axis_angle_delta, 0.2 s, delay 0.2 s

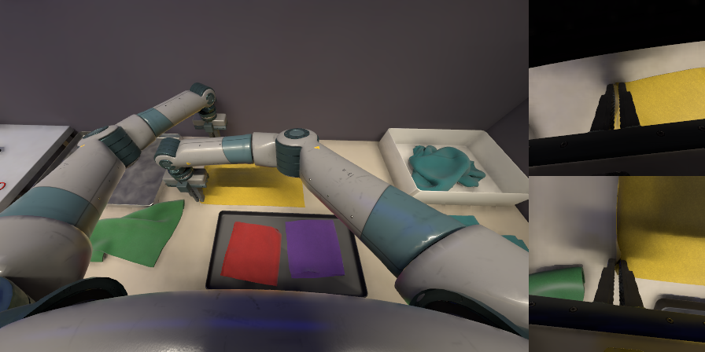R 462 264 13, 0 -2 -100, -1 -100 2, 8. L 740 240 14, 1 -1 -100, 0 -100 1, 8. Base. Camera 126 4 665, 57 2 -82, 3 -100 0

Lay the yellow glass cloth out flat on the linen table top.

right position: -0.1 -0.1 0.5; rotation: 0.21 0.04 -0.98 2.0; gripper: 0.8
left position: -0.1 -0.3 0.5; rotation: 0.17 0.03 -0.99 2.5; gripper: 0.8
base: 0.0 0.0 0.0
